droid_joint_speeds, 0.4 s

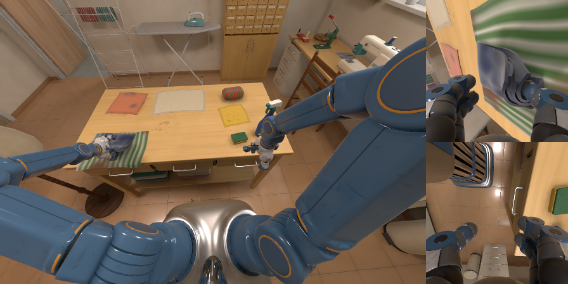R joints -20 17 -30 136 -25 28 13, 328 -231 1052, 0 0 -100, 100 0 0, 56, tips 0 -40 116, 15 39 118, -15 39 118. L joints 67 48 30 94 -33 2 -29, 510 521 950, 65 3 -76, -76 0 -65, 62, tips 0 45 116, 15 -40 117, -15 -40 117. Torso joints 291. Camera 52 -5 1613, 56 -4 -83, -7 -100 0

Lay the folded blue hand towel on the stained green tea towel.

[0.00, 0.00, 0.00, 0.00, 0.00, 0.00, 0.00, 0.51, 0.000, 0.000, 0.000, 0.000, 0.000, 0.000, 0.000, 0.000, 0.000, -0.33, -0.31, -0.13, -0.29, 0.14, 0.99, 0.16, 0.48, 0.000, -0.003, 0.000, 0.000, 0.000, 0.000, 0.000, 0.000, 0.000, 0.000]
